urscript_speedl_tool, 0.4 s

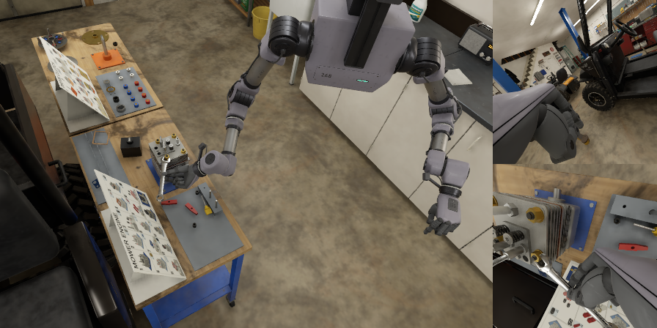R -220 1097 787, -99 2 -10, 1 99 11, 0, tips 15 41 124, 21 53 124, 5 51 125, -12 42 57, -28 40 51. L 706 986 529, -18 94 -30, 21 34 92, 0, tips 21 -44 80, 20 -47 125, 5 -44 74, -11 -40 66, -27 -37 60. Base. Camera 1256, 7 78 62, 100 -9 0

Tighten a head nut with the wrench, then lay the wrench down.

speedl(in_tool([0.005, 0.002, -0.003, 0.00, 0.00, 0.00]), a=5) # right
rq_move(255) # right
set_thumb([0.000, 0.000, 0.000]) # right
set_index([0.000, 0.000, 0.000]) # right
set_middle([0.000, 0.000, 0.000]) # right
set_ring([0.000, 0.000, 0.000]) # right
set_little([0.000, 0.000, 0.000]) # right
speedl(in_tool([0.000, 0.000, 0.000, 0.00, 0.00, 0.00]), a=5) # left
rq_move(255) # left
set_thumb([0.000, 0.000, 0.000]) # left
set_index([0.000, 0.000, 0.000]) # left
set_middle([0.000, 0.000, 0.000]) # left
set_ring([0.000, 0.000, 0.000]) # left
set_little([0.000, 0.000, 0.000]) # left
set_base([0.000, 0.000, 0.000])
